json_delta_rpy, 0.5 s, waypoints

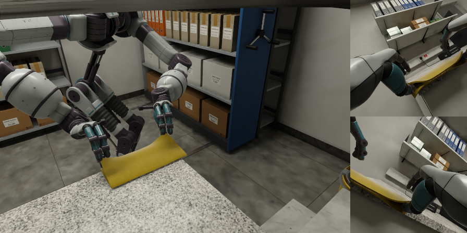R 340 -775 898, 60 -60 -53, 37 -37 85, 51, tips 21 19 153, 30 90 155, 6 91 154. L 503 -621 900, 29 -78 -55, -19 51 -84, 47, tips 21 -23 154, 30 -91 154, 6 -91 154. Camera 669 -1273 1339, -17 86 -48, 98 18 -3

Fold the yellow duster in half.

{"right": {"position": {"x": -2.0, "y": 4.4, "z": -0.7}, "rotation": {"roll": 1.6, "pitch": 1.9, "yaw": 0.0}, "grip": 0.38, "thumb": {"thumb_x": 0.0, "thumb_y": 5.0, "thumb_z": 0.0}, "index": {"index_x": 0.0, "index_y": 0.1, "index_z": 0.0}, "middle": {"middle_x": 0.0, "middle_y": -0.3, "middle_z": 0.0}}, "left": {"position": {"x": -4.3, "y": 2.1, "z": -0.7}, "rotation": {"roll": 2.0, "pitch": 0.8, "yaw": 0.1}, "grip": 0.39, "thumb": {"thumb_x": 0.0, "thumb_y": -1.0, "thumb_z": 0.0}, "index": {"index_x": 0.0, "index_y": -0.1, "index_z": 0.0}, "middle": {"middle_x": 0.0, "middle_y": 0.5, "middle_z": 0.0}}}
